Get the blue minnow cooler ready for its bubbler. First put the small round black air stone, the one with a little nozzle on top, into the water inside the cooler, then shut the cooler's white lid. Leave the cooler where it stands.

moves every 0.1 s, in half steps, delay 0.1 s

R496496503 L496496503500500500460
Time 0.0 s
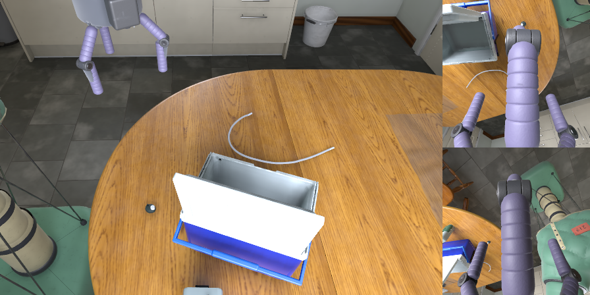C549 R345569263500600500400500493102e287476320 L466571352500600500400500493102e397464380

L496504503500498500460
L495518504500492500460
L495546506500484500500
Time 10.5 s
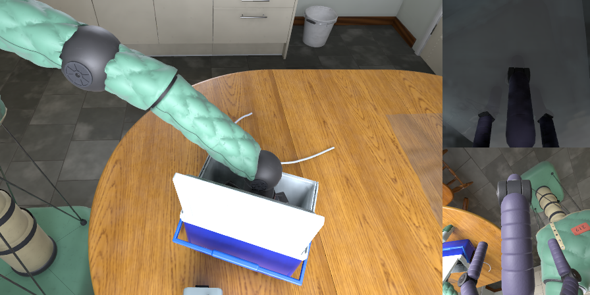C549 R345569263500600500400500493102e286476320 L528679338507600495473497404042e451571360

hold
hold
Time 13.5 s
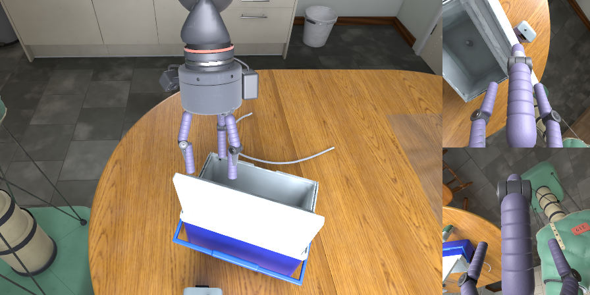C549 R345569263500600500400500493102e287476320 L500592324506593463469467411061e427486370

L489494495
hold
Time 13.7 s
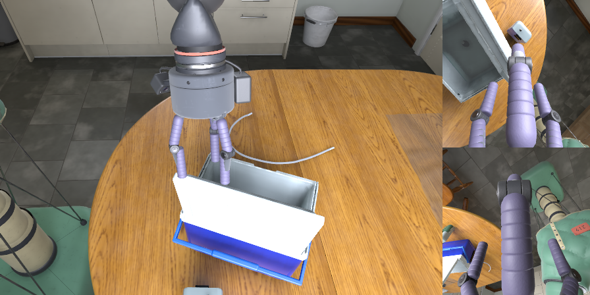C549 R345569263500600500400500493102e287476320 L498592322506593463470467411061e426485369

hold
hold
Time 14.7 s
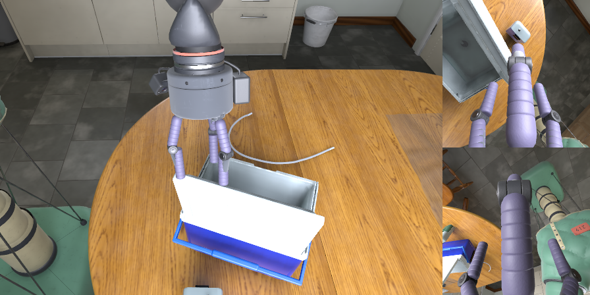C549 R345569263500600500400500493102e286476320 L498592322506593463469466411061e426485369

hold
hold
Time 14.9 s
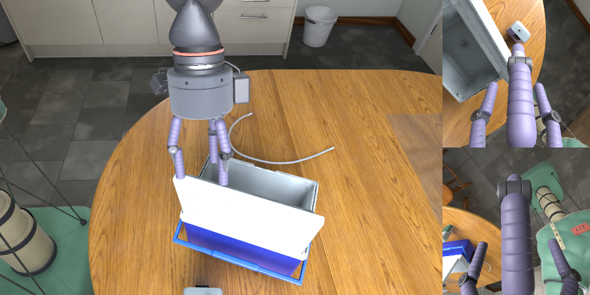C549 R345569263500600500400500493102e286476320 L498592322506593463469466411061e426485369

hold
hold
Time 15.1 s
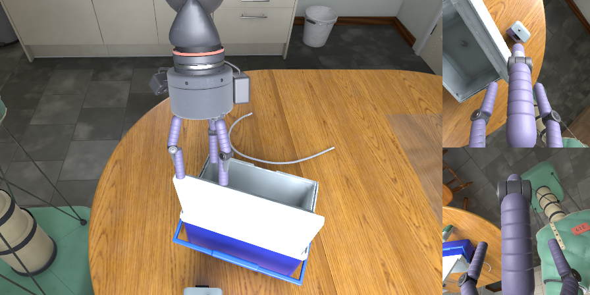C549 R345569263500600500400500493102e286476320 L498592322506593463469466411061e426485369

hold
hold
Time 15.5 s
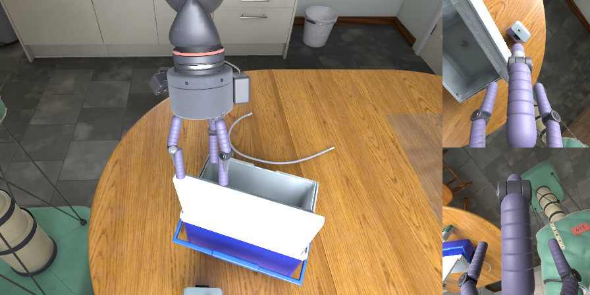C549 R345569263500600500400500493102e286476320 L498592322506593463469466411061e426485369

hold
hold
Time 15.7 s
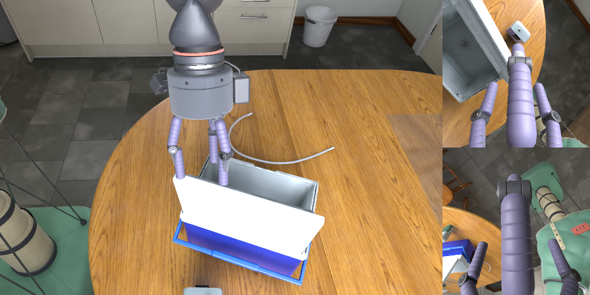C549 R345569263500600500400500493102e286476320 L498592322506593463469466411061e426485369

hold
hold
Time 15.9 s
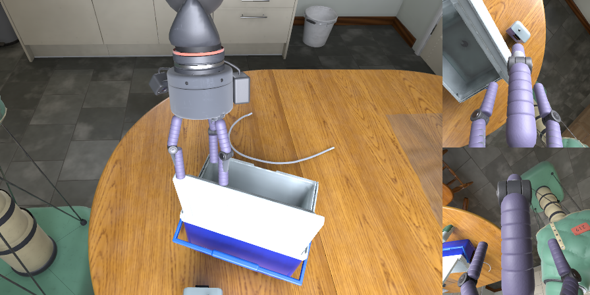C549 R345569263500600500400500493102e286476320 L498592322506593463469466411061e426485369

L498504499
L500514496497500501500
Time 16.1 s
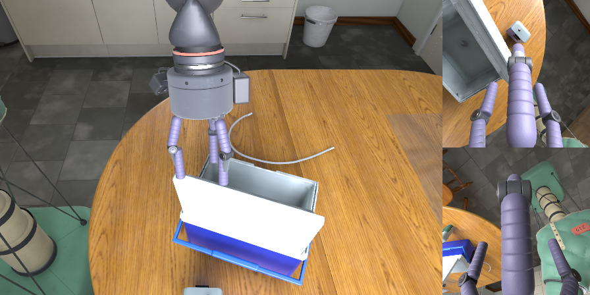C549 R345569263500600500400500493102e286476320 L498592322506593463469466411061e426485369

L501530489
L505540489497500501500
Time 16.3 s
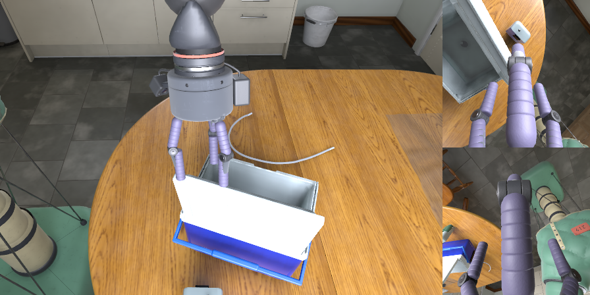C549 R345569263500600500400500493102e286476320 L498593321506593463470466411061e427485369

L510538503492500503500
L513528523487500504500
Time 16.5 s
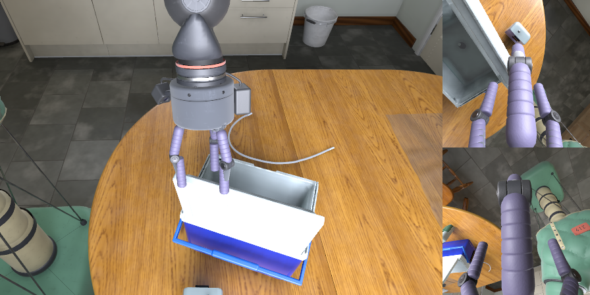C549 R345569263500600500400500493102e286476320 L499597320505592462470465411061e430489368

L519514550481500506500
L522506570478500507500
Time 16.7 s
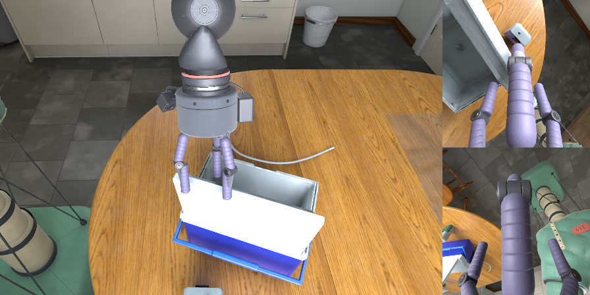C549 R345569263500600500400500493102e286476320 L500600321504591459470462413061e431490369

L527512588476500508500
L529518592473500509500
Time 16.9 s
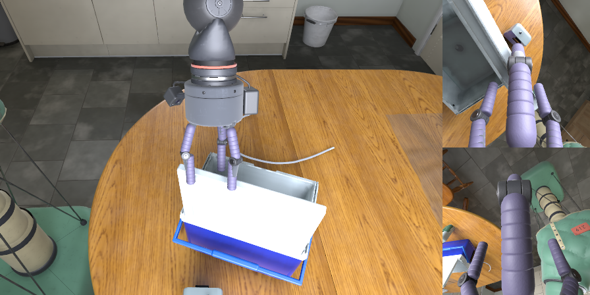C549 R345569263500600500400500493102e286476320 L502600328502588452471454416061e434494374

L531526592473500509500
L529532592473500509500
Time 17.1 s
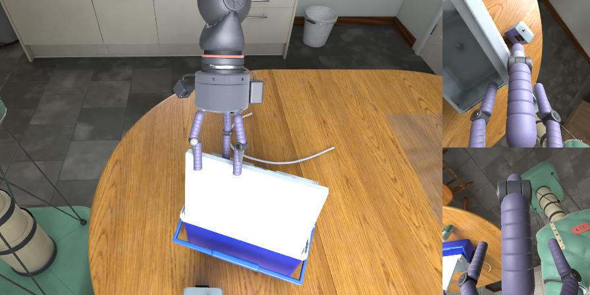C549 R345569263500600500400500493102e286476320 L504602334500585447472449419061e436496376

L527542588473500509500
L525550583473500509500
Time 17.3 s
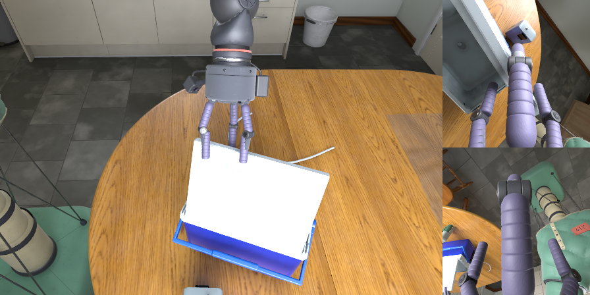C549 R345569263500600500400500493102e286476320 L507605342497580440474442423061e440501380

L522560574473500509500
L521564565473500509500
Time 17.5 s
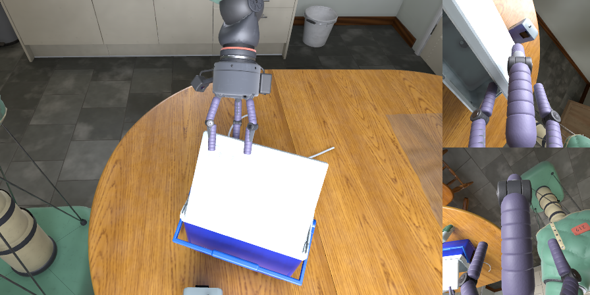C549 R345569263500600500400500493102e286476320 L510610351495573432476433430061e446513387

L517564554476498508500
L513560545478498507500
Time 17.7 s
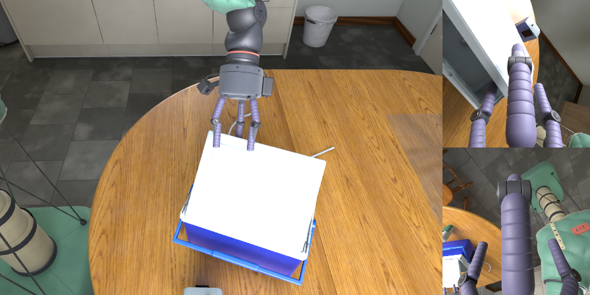C549 R345569263500600500400500493102e286476320 L512616356493568427478427435061e449523391

L509556536481498506500
L506550528482500504500
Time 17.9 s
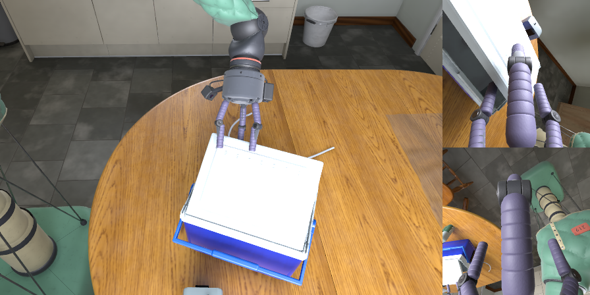C549 R345569263500600500400500493102e286476320 L513621359492564423479424439061e450527393

L504544522487500504500
L505534521489500503500
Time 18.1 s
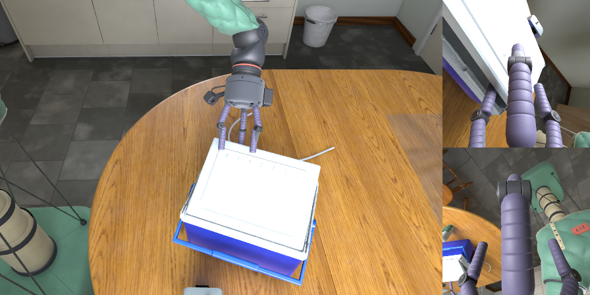C549 R345569263500600500400500493102e286476320 L514626362491559420481420443061e452535395

L506522523492500503500
L506510528
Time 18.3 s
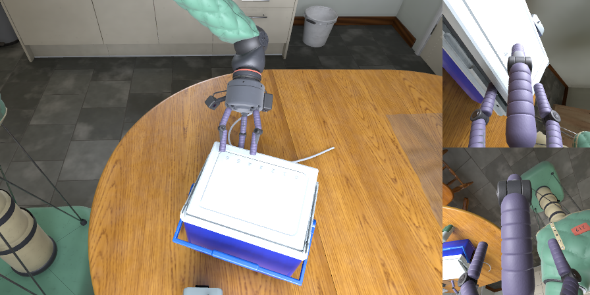C549 R345569263500600500400500493102e286476320 L514630364489556418482418446061e453544398

L508500533
L509490539500498500540
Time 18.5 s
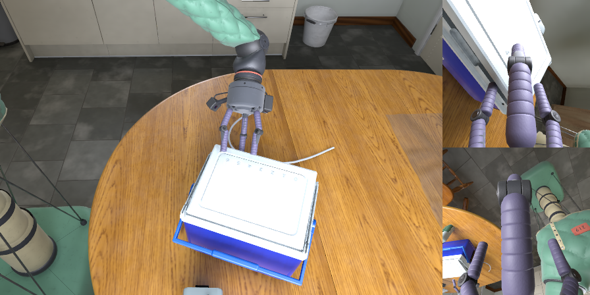C549 R345569263500600500400500493102e286476320 L515631366489555417482417448061e453546399

L510474550
L513454563
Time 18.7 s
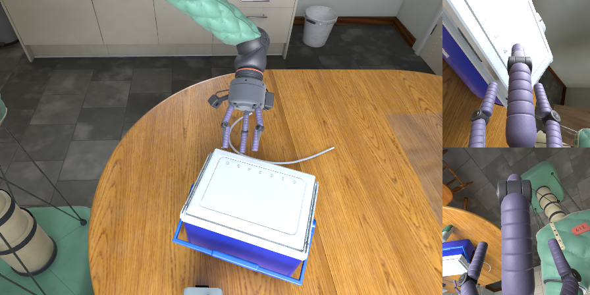C549 R345569263500600500400500493102e286476320 L516631368489555417482417448061e453547400

L513430574
L512410581
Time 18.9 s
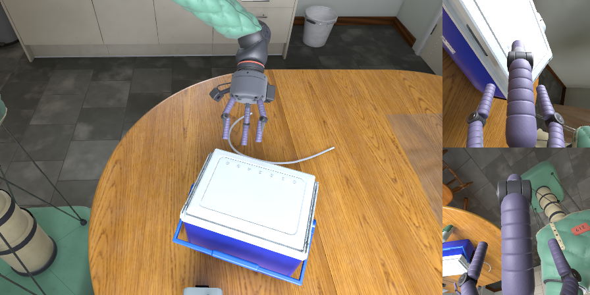C549 R345569263500600500400500493102e286476320 L518626375490555417482417447086e452546404

L511402584
L511404580
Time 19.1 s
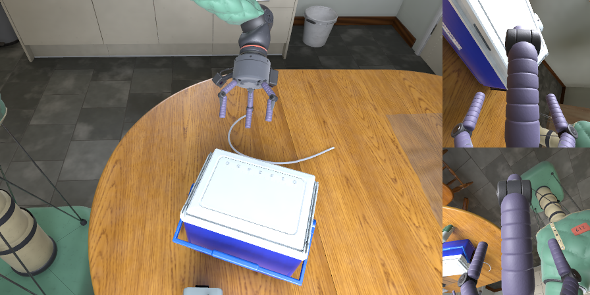C549 R345569263500600500400500493102e286476320 L519621380490555417483417447101e452545406

L507424564
L504446545
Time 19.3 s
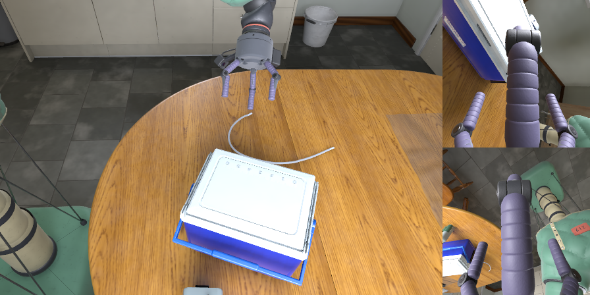C549 R345569263500600500400500493102e286476320 L520611389490555417482417447101e450543410

L499470524
hold
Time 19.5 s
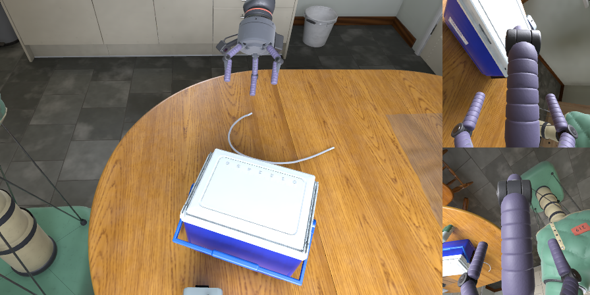C549 R345569263500600500400500493102e286476320 L521607392490555417483417447101e450543411

L495492504
hold
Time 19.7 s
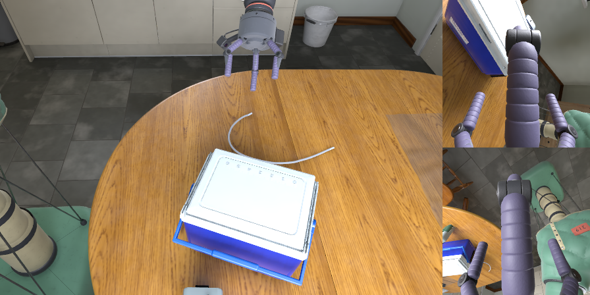C549 R345569263500600500400500493102e286477320 L521606393490555417483417447101e450543412

hold
L497496501
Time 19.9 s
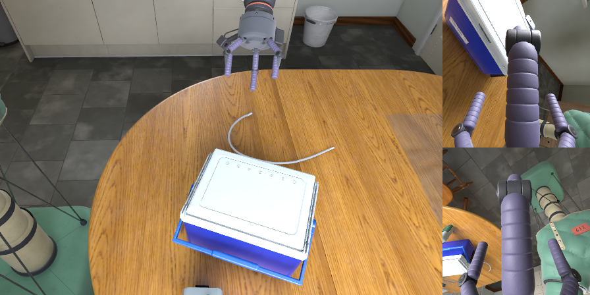C549 R345569263500600500400500493102e286476320 L521606393490555417482417447101e450543412

hold
hold
